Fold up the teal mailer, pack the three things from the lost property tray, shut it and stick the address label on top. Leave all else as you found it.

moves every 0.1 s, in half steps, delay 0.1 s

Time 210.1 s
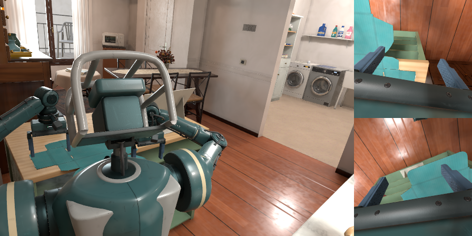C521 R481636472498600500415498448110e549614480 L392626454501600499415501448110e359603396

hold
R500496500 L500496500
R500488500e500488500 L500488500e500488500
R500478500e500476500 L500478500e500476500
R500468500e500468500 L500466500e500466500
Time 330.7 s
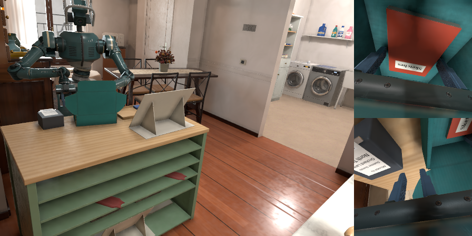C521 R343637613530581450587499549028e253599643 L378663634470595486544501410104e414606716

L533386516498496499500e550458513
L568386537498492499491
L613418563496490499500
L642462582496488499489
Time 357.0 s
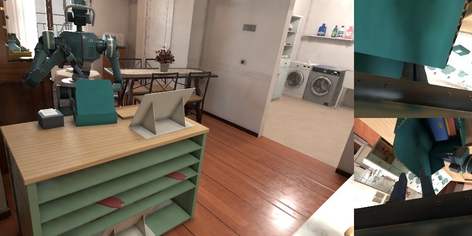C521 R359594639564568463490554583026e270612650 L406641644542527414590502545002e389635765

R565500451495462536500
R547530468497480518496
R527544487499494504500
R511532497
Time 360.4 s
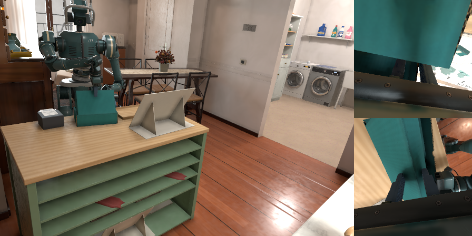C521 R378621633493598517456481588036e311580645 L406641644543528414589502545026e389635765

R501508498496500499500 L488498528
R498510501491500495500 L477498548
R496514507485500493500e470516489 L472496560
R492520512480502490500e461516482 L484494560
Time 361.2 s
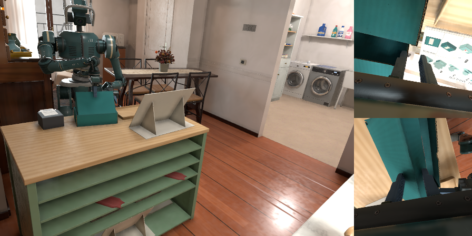C521 R376626637502600498455503589036e302585641 L405640661542528414589502545026e389632781

R491536516470500487500 L542484494531500515500e604472460
R492532512474500488500 L528486477548500523500e600476417
R493534510474500488500 L518488468561514518500e594468396
R493536510472500488500 L517486465566530511500e593454390
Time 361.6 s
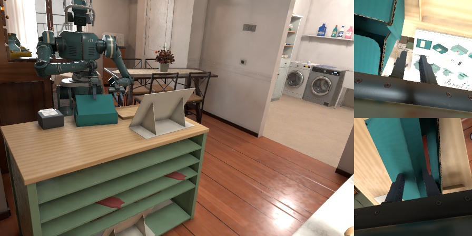C521 R374632641513596476457527586037e295591640 L414636661539547421589502545026e407627776

R495534509472500488500 L512486468561550499500e586442407
R496532507477500487517 L506492473550564488500
R495528511502500501500 L501498477537572480500
R490524520535500517532 L499500481528576477500
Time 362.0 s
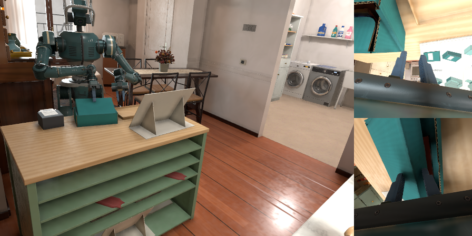C521 R373639643521588459460547579038e291595641 L417634654518577439598487513026e425616757

R489518524549500523500 L499502483524578476500
R486518527549500523518 L499502483520578475500
R487520521540500520500 L498504485520578475500
R489522516529500515500 L500504487518578474505
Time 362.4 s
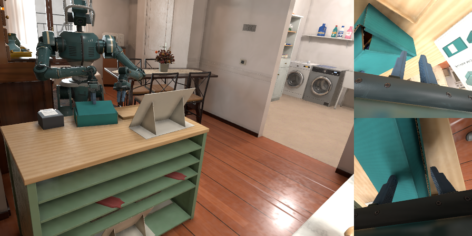C521 R371642648509598485456518588074e293596643 L416634649501586449586473456026e433606749

R494524513520500510500 L501502490517570478500
R495524509515500507500 L500502492514558481500
R499520504 L502502494508536488497
R501516502504500501500 L501500498504516495500
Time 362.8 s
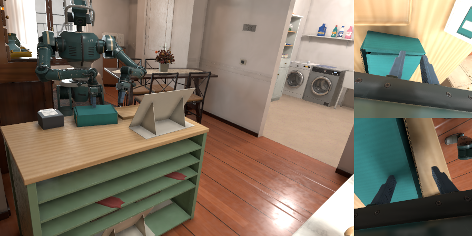C521 R369647651501600501455500589074e295598644 L416634647493592462549470418031e435600741

R501510502
hold
hold
hold
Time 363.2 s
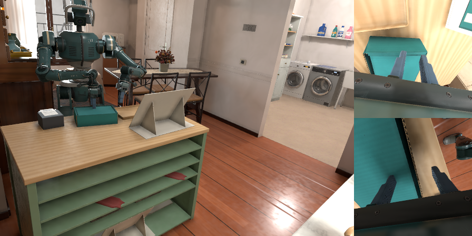C521 R369648651501600501456499590074e295598645 L416634647493593464542470414028e435599740

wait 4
L502502499
hold
hold
R502490501495500496500 L500500500
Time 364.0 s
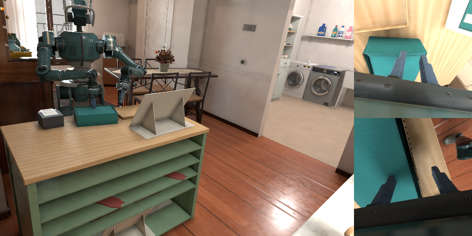C521 R369648651501600501456499590074e295599645 L416634646493593464542470414028e435599740

R502470501487500494500
R501446498474500488500
R498436491466506480500
R497442460476542470500
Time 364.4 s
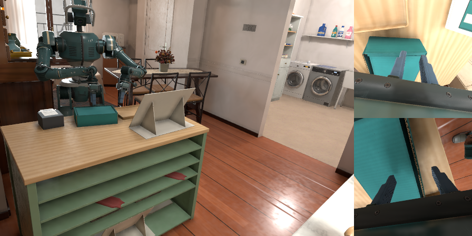C521 R369641651507599488456514589074e294597643 L416634646493593464542470414028e435599740

R496452424493580460495e455502489
R493458404506598454500
R492458402508600452500
R487458402511598449500
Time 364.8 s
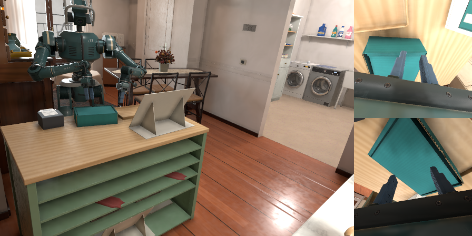C521 R369631635524594474516523596069e285597641 L416634646493593464542470414028e435599740

R481458404512596445494
R468460405518594441500
R460460409521590437497
R449462414524588434500
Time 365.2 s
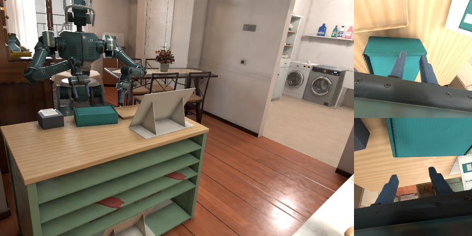C521 R364622615538584462578493563060e276602643 L416634646493593464542470414028e435599740

R438466421526584433495e438534527
R423470429531580430500
R407474441535574425494
R377486463537568419500
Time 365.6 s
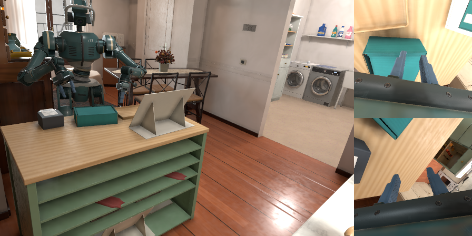C521 R350614599551571452582443504051e263609648 L416634646493593464542470414028e435599740

R355496488536558421493
R362514523527538437500e366532621
R385528551516520455500e381518632
R401540573508508465494e427532660
